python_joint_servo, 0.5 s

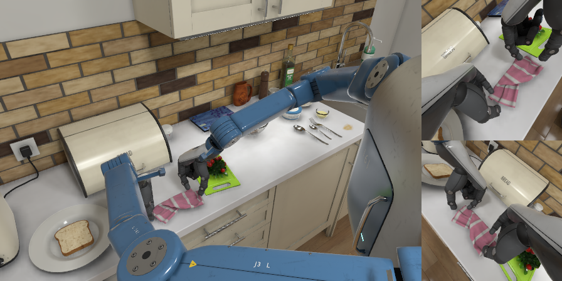R joints 22 65 -46 124 30 -73 83, 596 -355 974, -4 18 -98, 90 -42 -11, 23, tips 22 35 176, 22 97 178, 9 61 105, -14 57 94, -30 55 85. L joints 69 -5 -90 52 86 -55 -13, 730 -254 938, -21 13 -97, -34 92 20, 22, tips 21 -36 176, 21 -97 178, 9 -61 105, -14 -57 94, -30 -55 85. Torso joints 568. Camera 370 439 1765, 16 -80 -58, -98 -19 -2
right.servo_j([0.388, 1.140, -0.795, 2.169, 0.526, -1.266, 1.446])
right.gripper.move(0.023)
right.move_thumb(0.022, 0.035, 0.176)
right.move_index(0.022, 0.097, 0.178)
right.move_middle(0.009, 0.061, 0.105)
right.move_ring(-0.014, 0.057, 0.094)
right.move_little(-0.030, 0.055, 0.085)
left.servo_j([1.203, -0.083, -1.577, 0.903, 1.506, -0.952, -0.231])
left.gripper.move(0.022)
left.move_thumb(0.021, -0.036, 0.176)
left.move_index(0.021, -0.097, 0.178)
left.move_middle(0.009, -0.061, 0.105)
left.move_ring(-0.014, -0.057, 0.094)
left.move_little(-0.030, -0.055, 0.085)
torso.move(0.568)

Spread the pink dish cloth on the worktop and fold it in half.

right.servo_j([0.424, 1.150, -0.797, 2.053, 0.702, -1.169, 1.252])
right.move_index(0.022, 0.098, 0.179)
left.servo_j([1.201, -0.086, -1.580, 0.896, 1.506, -0.955, -0.232])
left.gripper.move(0.024)
left.move_index(0.020, -0.102, 0.179)
left.move_middle(0.008, -0.062, 0.105)
left.move_ring(-0.014, -0.057, 0.093)
left.move_little(-0.029, -0.055, 0.085)
